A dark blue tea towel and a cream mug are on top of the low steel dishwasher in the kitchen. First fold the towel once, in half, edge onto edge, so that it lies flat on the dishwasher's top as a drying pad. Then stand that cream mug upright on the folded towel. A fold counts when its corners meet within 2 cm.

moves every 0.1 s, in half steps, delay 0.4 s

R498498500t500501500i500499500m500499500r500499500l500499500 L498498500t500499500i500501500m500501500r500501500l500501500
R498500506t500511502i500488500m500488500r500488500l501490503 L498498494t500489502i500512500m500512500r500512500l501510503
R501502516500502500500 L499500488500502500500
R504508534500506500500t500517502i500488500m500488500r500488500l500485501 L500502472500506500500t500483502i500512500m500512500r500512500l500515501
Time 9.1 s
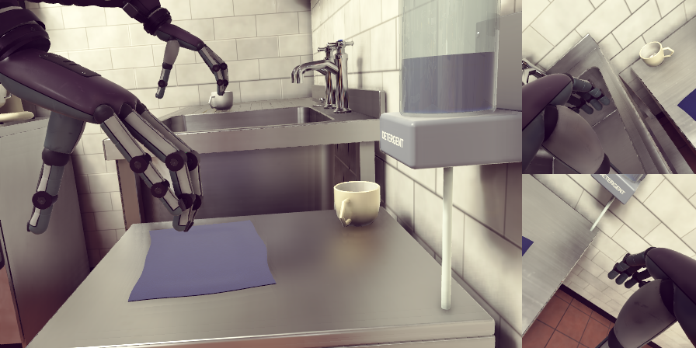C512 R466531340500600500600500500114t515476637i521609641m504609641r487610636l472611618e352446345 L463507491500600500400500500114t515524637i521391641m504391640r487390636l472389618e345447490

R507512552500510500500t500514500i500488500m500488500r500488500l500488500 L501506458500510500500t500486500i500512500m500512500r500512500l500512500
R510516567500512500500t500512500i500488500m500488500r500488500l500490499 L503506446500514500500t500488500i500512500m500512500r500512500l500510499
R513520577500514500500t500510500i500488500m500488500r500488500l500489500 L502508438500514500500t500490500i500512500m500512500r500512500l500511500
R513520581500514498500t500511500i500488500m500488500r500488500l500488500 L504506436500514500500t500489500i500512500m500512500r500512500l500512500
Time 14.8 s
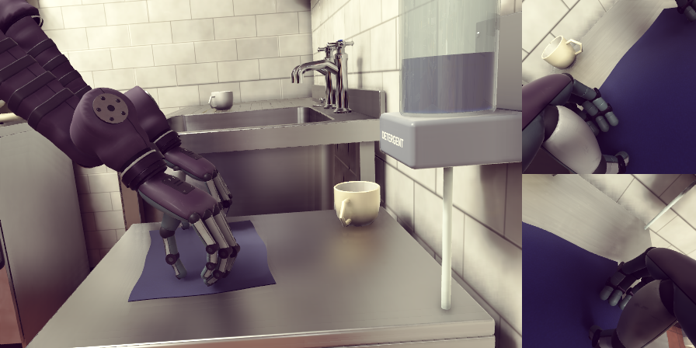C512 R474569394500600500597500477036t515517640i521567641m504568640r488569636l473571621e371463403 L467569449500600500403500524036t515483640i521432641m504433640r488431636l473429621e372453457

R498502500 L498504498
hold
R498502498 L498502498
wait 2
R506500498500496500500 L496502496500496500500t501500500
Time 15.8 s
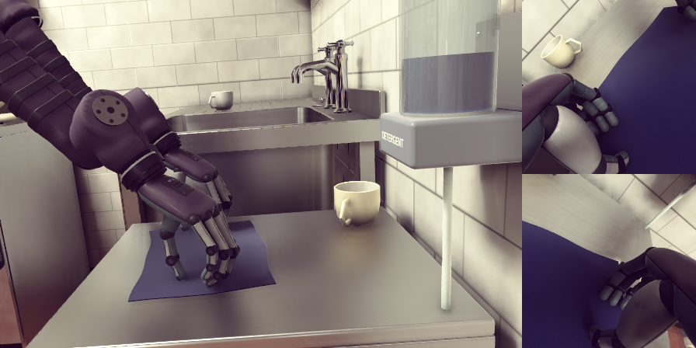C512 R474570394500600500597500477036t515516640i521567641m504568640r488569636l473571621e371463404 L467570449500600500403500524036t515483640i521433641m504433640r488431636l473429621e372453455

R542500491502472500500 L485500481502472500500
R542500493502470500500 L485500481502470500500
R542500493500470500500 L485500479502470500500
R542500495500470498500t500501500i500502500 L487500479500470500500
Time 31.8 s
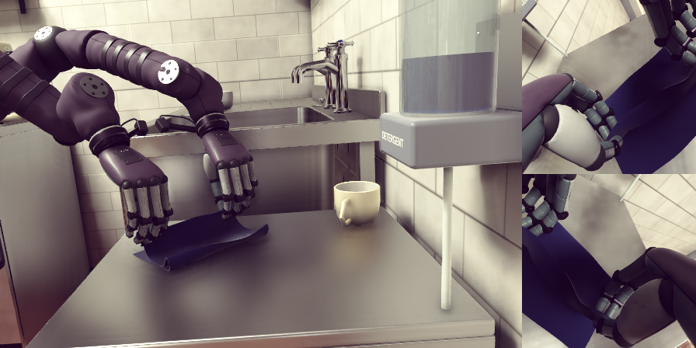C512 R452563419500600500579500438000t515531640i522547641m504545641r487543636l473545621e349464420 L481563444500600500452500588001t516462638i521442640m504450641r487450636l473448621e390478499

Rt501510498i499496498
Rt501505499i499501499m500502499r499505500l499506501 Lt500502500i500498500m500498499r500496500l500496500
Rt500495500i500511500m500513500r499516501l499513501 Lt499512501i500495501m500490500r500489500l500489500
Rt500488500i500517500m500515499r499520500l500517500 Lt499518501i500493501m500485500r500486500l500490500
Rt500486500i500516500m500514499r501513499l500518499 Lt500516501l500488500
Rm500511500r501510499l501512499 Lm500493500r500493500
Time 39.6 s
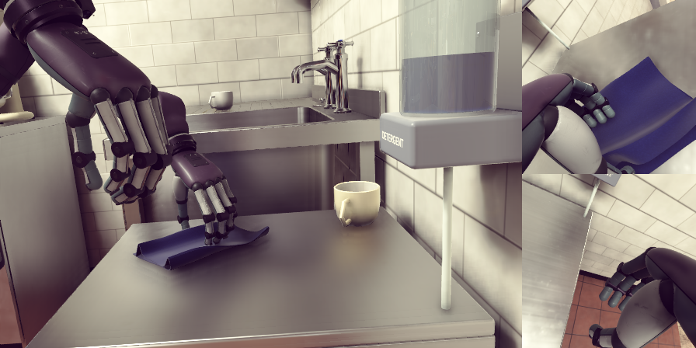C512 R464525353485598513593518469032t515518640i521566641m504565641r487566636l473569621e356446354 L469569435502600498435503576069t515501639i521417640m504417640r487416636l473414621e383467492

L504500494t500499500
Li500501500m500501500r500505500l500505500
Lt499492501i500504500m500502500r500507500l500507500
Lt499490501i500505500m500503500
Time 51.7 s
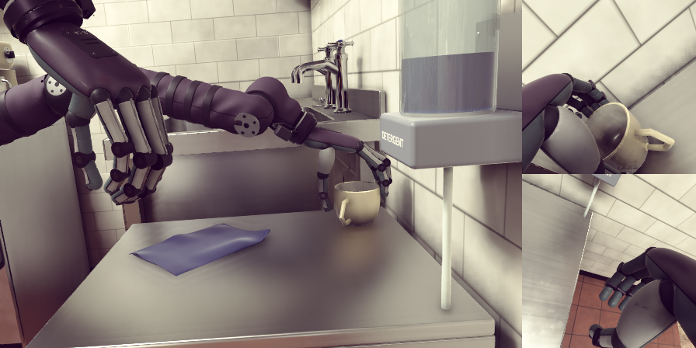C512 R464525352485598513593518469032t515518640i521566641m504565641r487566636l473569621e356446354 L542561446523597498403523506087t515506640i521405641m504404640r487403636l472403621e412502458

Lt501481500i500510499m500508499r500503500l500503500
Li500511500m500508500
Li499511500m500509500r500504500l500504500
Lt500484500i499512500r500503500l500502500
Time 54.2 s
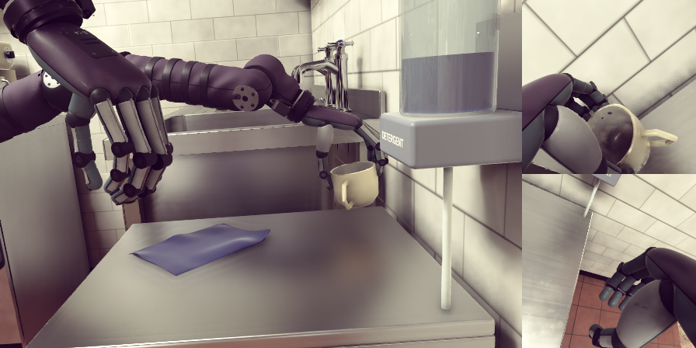C512 R464525352485598513593518469032t515518640i521566641m504565641r487566636l473569621e356446354 L542549446523597498403523506075t514500640i521411640m504410640r487414636l472412621e411500458

hold
L484496497500500502500t502483500
L467494492500500504500
L439488484499500510500
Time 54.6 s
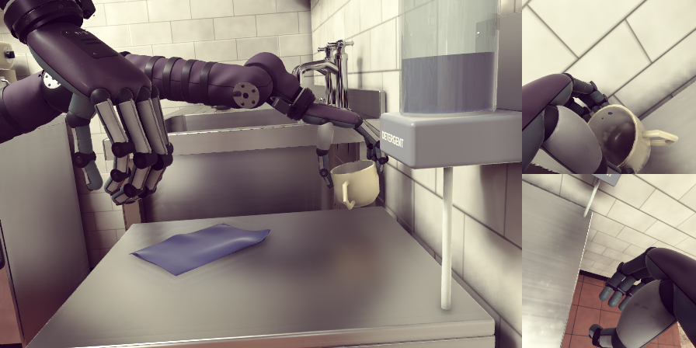C512 R464525352485598513593518469032t515518640i521566641m504565641r487566636l473569621e356446354 L542549446523597498403523506075t514500640i521411640m504410640r487416636l472413621e411500458

L413486479499500514500
L394484475499500518500
L384484473499500522500
L380484471499500522500e439414512
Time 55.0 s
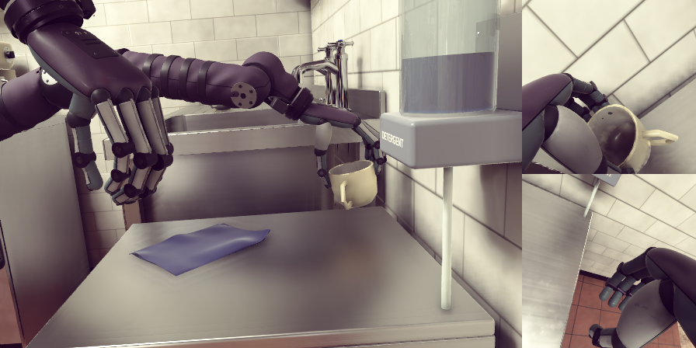C512 R464525352485598513593518469032t515518640i521566641m504565641r487566636l473569621e356446354 L540549445522597499403522506075t515500640i521411640m504410640r487416636l472413621e410496458

R498498500 L380486471499500522500
L378488470499500520500
L378490470499500516500
L378494470501500512500
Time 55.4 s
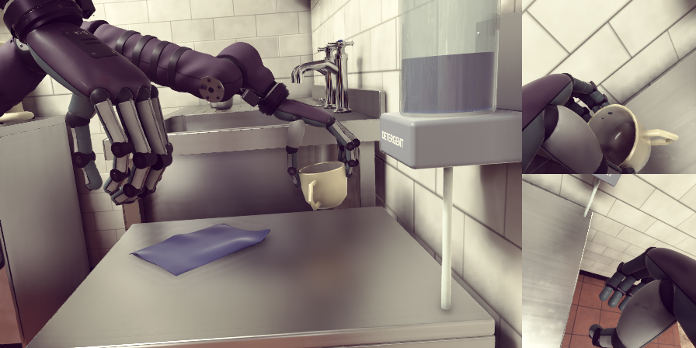C512 R464525352485598513593518469032t515518640i521566641m504565641r487566636l473569621e356446354 L524547441514599498401514506075t515500640i521411640m504410640r487416636l472413621e400479459

L378498470
L376500470
L378504470
L388510473
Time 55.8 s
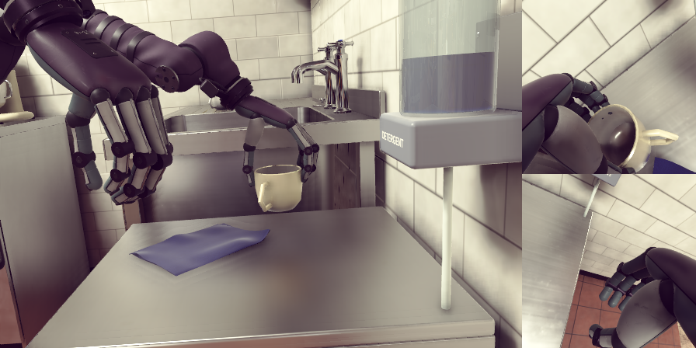C512 R464525352485598513593518469032t515518640i521566641m504565641r487566636l473569621e356446354 L501546436502600497400502506075t515500640i521411640m504410640r487416636l472413621e385462460

L406522478
L435534486
L461544492
L482544497
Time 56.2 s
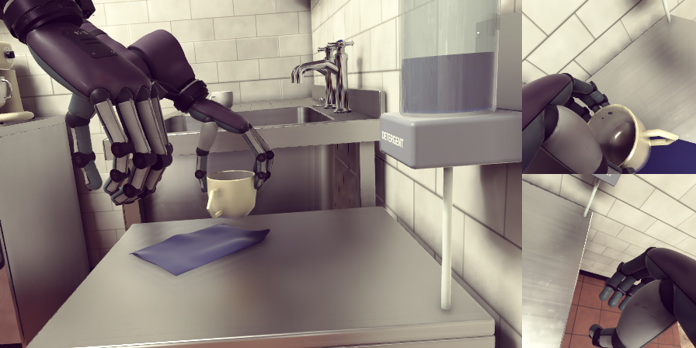C512 R463525352485598513593518469032t515518640i521566641m504565641r487566636l473569621e356446354 L481546430500600498400500506075t515500640i521411640m504410640r487416636l472413621e371452457

L492536498
L496524500
L498514500
hold
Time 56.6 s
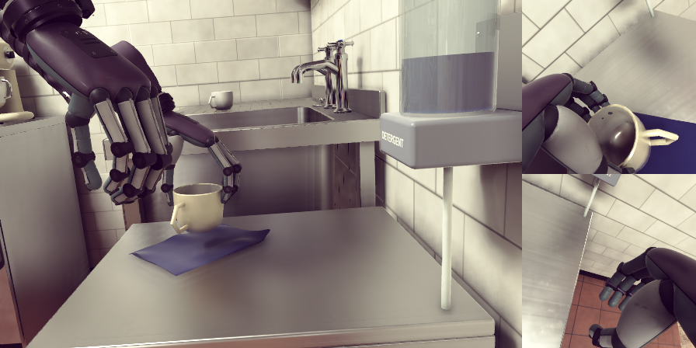C512 R463525352485598513593518469032t515518640i521566641m504565641r487566636l473569621e356446354 L471551428500600498400500506075t515500640i521411640m504410640r487416636l472413621e366450453

hold
hold
hold
L498500502
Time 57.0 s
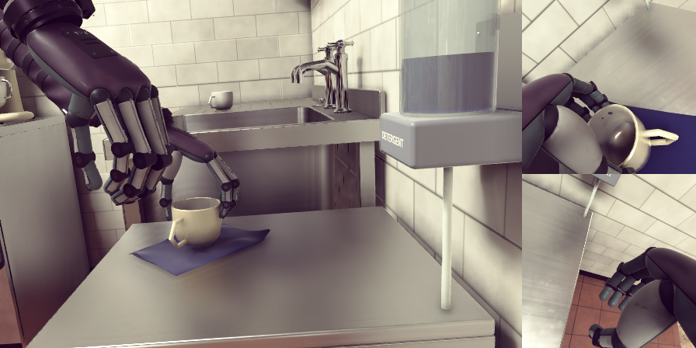C512 R464525352485598513593518469032t515518640i521566641m504565641r487566636l473569621e356446354 L470557428499600498400500506075t515500640i521411640m504410640r487416636l472413621e367451449

L498502502
L498502500
hold
Li498511500
hold
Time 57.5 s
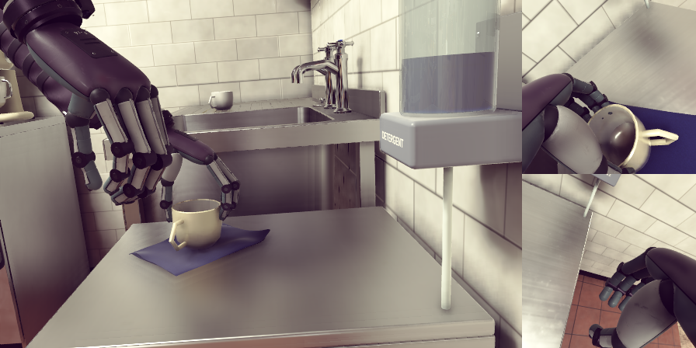C512 R464525352485598513593518469032t515518640i521566641m504565641r487566636l473569621e356446354 L470558428499600498400499506075t515500640i521411640m504410640r487416636l472413621e368452448

hold
L498500502
L498502502
hold
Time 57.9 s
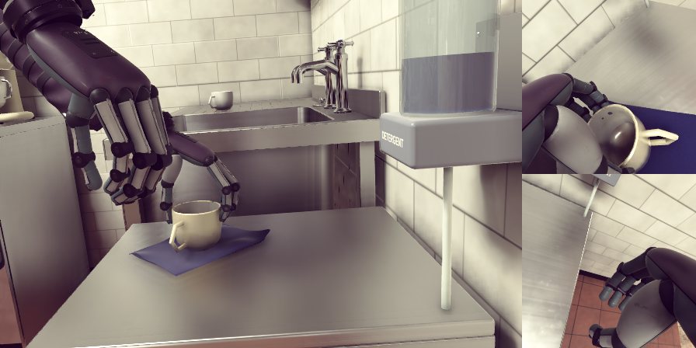C512 R464525352485598513593518469032t515518640i521566641m504565641r487566636l473569621e356446354 L470558427499600498400499506075t515500640i520411641m504410640r487416636l472413621e368452447

L498502500
hold
hold
Lt500487500i500508500m501504500
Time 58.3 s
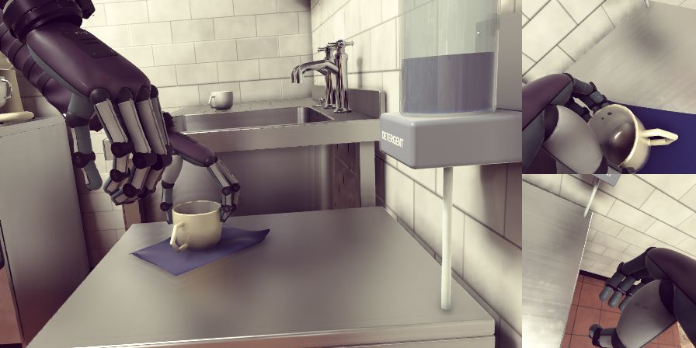C512 R464525352485598513593518469032t515518640i521566641m504565641r487566636l473569621e356446354 L470558428499600498400500506075t515500640i520411641m504410640r487416636l472413621e368452447

Lt500496500i500503500m500501500r500501500
Lt500501500i500499500m500499500r500499500l500499500
Lt500503500i500497500m500497500r500496500l500496500
Lt500504500i500495500m500495500r500494500l500494500
Lt500516500i500485500m500486500r500481500l500482500
Lt500515499i500488500m500489500l500486501
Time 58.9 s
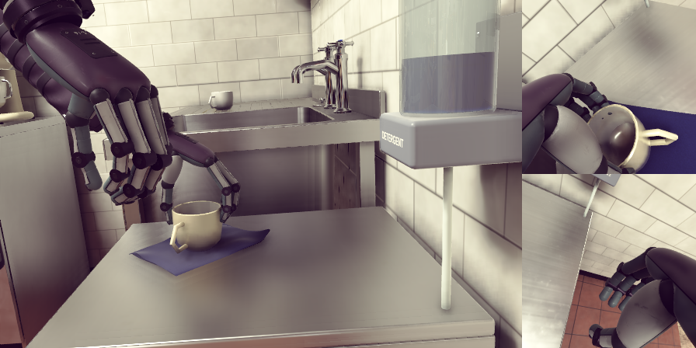C512 R464525352485598513593518469032t515518640i521566641m504565641r487566636l473569621e356446354 L470558427500600498400500506076t515501640i520411641m504410640r487416636l472413621e368452447

Lt500510499l500490499
Lt500503499l500499500
Li501500500l500499499
hold
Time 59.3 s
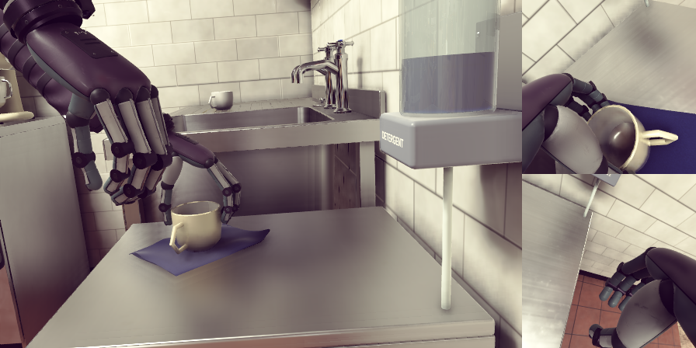C512 R464525352485598513593518469032t515518640i521566641m504565641r487566636l473569621e356446354 L470559427499600498400500506098t515513641i520400641m504400641r487403637l472399622e368452447

hold
L498488500
L498472502
L498446502
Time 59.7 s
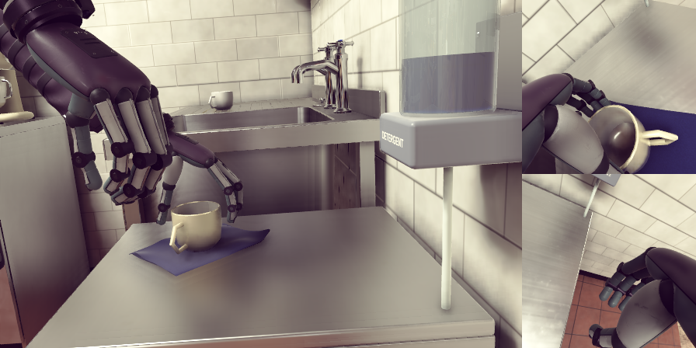C512 R464525352485598513593518469032t515518640i521566641m504565641r487566636l473569621e356446354 L470559427499600498400500506108t515519639i521396641m504396640r487396636l472396622e368452447

L495424508
L487408517
L478402533
L467400548
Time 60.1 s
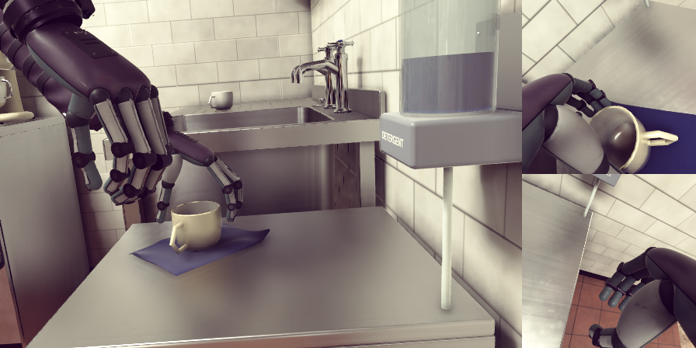C512 R464525352485598513593518469032t515518640i521566641m504565641r487566636l473569621e356446354 L470556427499600498400500506108t515519639i521396641m504396640r487396636l473398623e367451450

L460402561
L456406565
L458414565
L465432552
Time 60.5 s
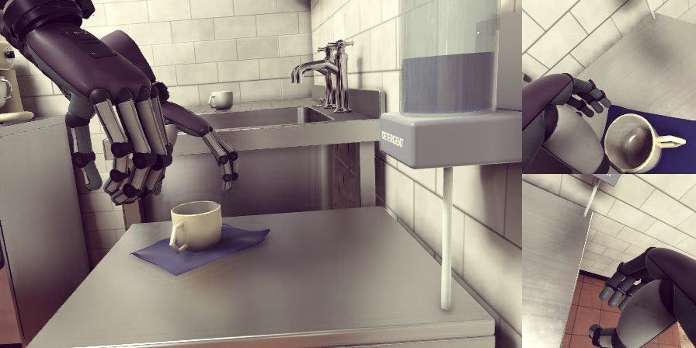C512 R464525352485598513593518469032t515518640i521566641m504565641r487566636l473569621e356446354 L469544430500600498400500506108t515519639i521396641m504396640r487396636l473398623e362448459

L474450538
L485472519
L493486508
hold
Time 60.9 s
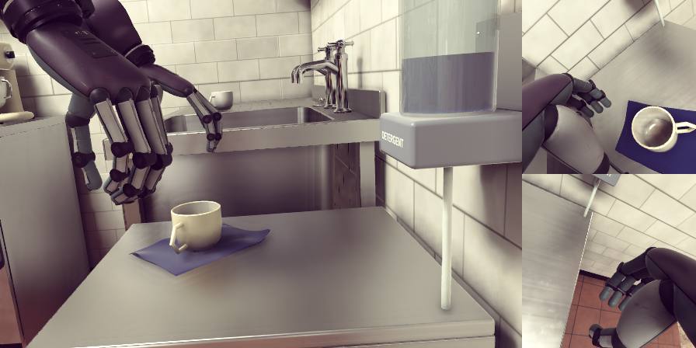C512 R463525352485598513593518469032t515518640i521566641m504565641r487566636l473569621e356446354 L461526441500600497400500506108t515519639i521396641m504396640r487396636l473398623e349445476

hold
hold
hold
L498498500
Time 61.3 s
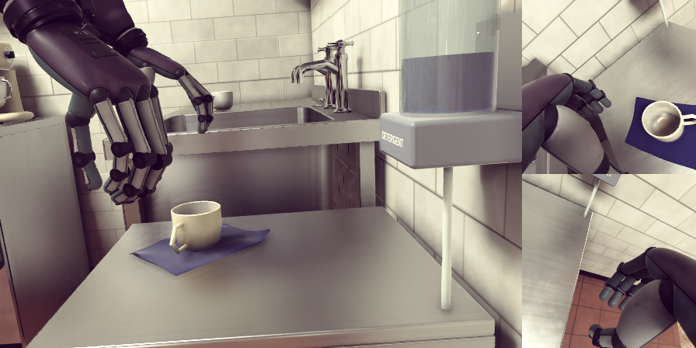C512 R464525352485598513593518469032t515518640i521566641m504565641r487566636l473569621e356446354 L459521445500600498400500506108t515519639i521396641m504396640r487396636l473398623e347445478

hold
hold
hold
hold
